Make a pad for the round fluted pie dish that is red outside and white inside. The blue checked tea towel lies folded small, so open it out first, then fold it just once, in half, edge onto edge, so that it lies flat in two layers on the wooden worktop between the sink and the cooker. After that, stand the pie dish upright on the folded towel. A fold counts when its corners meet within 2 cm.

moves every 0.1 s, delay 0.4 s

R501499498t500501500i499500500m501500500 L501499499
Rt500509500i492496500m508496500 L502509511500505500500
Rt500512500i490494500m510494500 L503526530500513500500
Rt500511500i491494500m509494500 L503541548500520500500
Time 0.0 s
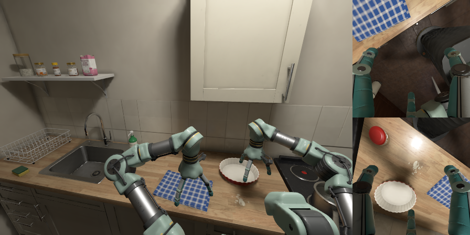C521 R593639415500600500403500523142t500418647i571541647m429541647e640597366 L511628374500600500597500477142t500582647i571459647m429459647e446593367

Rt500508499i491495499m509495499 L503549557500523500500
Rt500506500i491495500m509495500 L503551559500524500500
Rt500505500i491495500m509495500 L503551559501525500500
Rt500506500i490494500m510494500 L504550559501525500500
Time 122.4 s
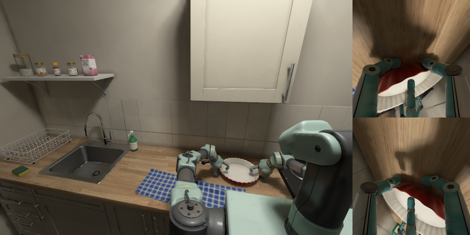C521 R631686467482582554441535428054t500465647i529517646m469517647e649620367 L573686476545584531467483593054t500536647i529483646m470482647e508617400

Rt500505500i496498500 Lt500495500i496502500m505503500
Rt500505500i495497500m504497500 Lt500495500i495503500m505503500
Rt500505500i495497500m504497500 Lt500495500i495503500m505503500
Rt500505500m504497500 Lt500494500i495503500m505503500
Rt500505500i495497500m505498500 Lt500494500i495503500m505503500
Rt500505500i495497500m505498500 Lt500494500i495503500m505503500
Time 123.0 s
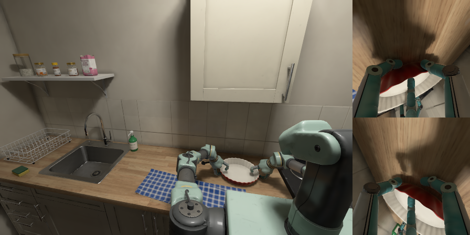C521 R631687468482582554441535428043t500471647i525515647m474515647e649620367 L573687476545584531467483593042t500530647i525486647m475485647e508617400

Rt500505500i495497500m505498500 Lt500493500i495503500m505503500
Rt500505500i495497500m504497500 Lt500492499i495503500m505503500
Rt500505500i495497500m504497500 Lt500492499i495503500m505503500
Rt500505500i495497500m504497500 Lt500491498i494503499m505503499
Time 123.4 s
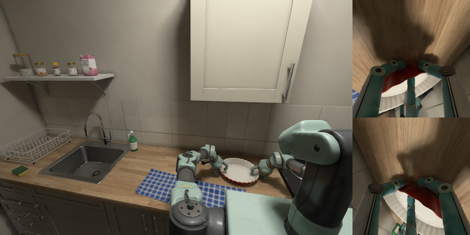C521 R631687468482582554441535428032t500476647i521512647m478512647e649620367 L573687476545584531467483593032t500526648i520489647m480488647e508617400

Rt500505500i495497500m505497500 Lt500492499i494503500m505503500
Rt500505500i495497500m505497500 Lt500493499i494503500m505503500
Rt500505500i495497500m505497500 Lt500493499i495503500m504503500
Rt500500499i495497500m505497500 Lt500493499i500500499m505503500
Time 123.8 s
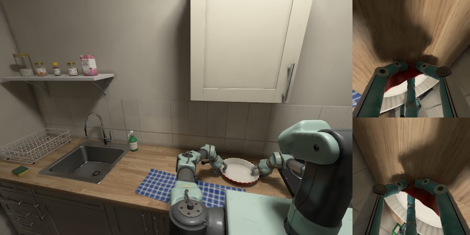C521 R631687468482582554441535428020t500482647i515508647m483510647e649620367 L573687476545584531467483593019t500520648i515492647m486491647e508617400

Rt500499499i495497499m505497499 Lt500492499m501501499
Rt500506498i494497497m506497497 Lt500492499
Rt500517492i483491488m517491489 Lt500491498
Rt500525487i474487480m525486481 Lt500491496i493504497m509506496
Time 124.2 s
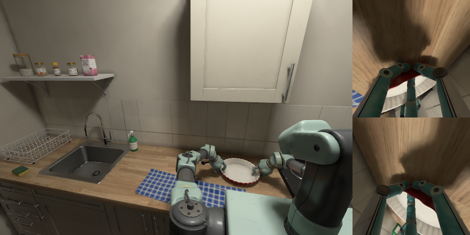C521 R631687468482582555440535428009t500486647i509505647m489506647e649620367 L573687476545584531467483593009t500514648i510495648m490494648e508617400

Rt500525484i472486476m528484476 Lt500483490i481510489m521513487
Ri472487476m529483475 Lt500475483i472516479m530518476
Rt500523485 Lt500474481i474514477m532519472
Li475512479
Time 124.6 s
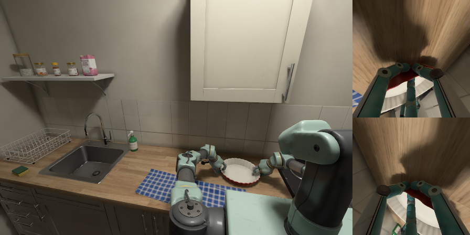C521 R632687468482582554440535428003t500489646i507501645m491506646e649620366 L573686476545584531467483593008t500511649i511494647m490493647e508617400

Rm528483476 Lt500476483m532519473
Li476512480
hold
hold
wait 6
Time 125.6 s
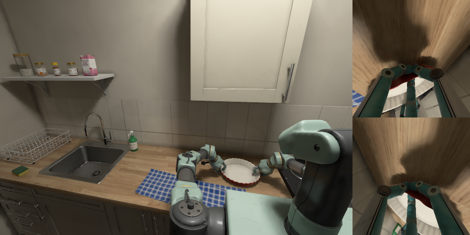C521 R632687468482582554440535428001t500490646i505500645m491506646e649620366 L573687476545584531467484593000t500508646i505499643m491494647e508617400

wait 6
R498490496 L501490496
R498479496 L501478496
R495466495 L499466494
R491458493501499500500 L494457491501500500500
R484456489501498500500 L487455485501499500500
R477457484500497499500i473488477 L479455479501498500500
R469461480500496499500 L472461473500498500500
R463470477500496499500 L465470469500497500500
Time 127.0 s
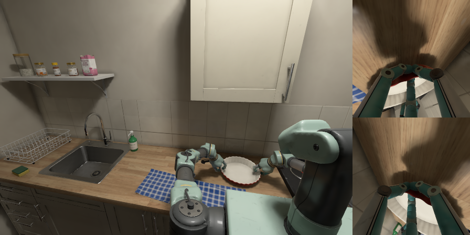C521 R632683467482582554440534428001t500491645i506500645m492506646e652617366 L573683476545584531467484593000t500508646i505499643m492494647e506614401

R459479474500496500500e502485501 L461480466500497500500
R456488473500496500500 L458488464500496500500
R454492472500495500500 L457492462500496500500
R453495471500495499500m528482476 L456495461500496500500
